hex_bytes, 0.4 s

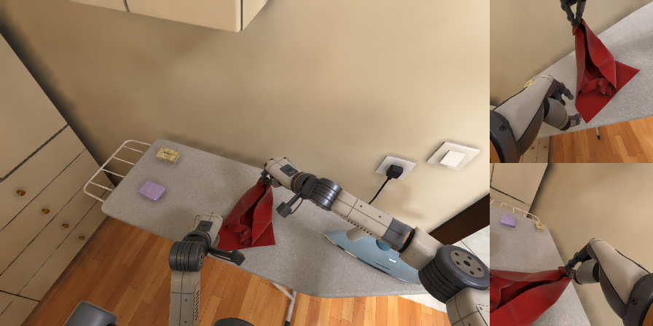R 69 627 423, -30 91 30, -51 -41 76, 0, tips 11 41 124, 19 50 125, 7 45 63, -10 43 56, -22 42 51. L -73 708 277, 4 100 7, -15 8 -99, 22, tips 15 -21 125, 15 -73 125, 7 -43 74, -10 -41 66, -22 -39 60. Camera 1664, 1 79 61, 100 -1 0

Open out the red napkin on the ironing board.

800800800800800800FFF8008008008008008008008008008008008008008008007E481881983C842489C5B800800800800800800800800800800800800800800800
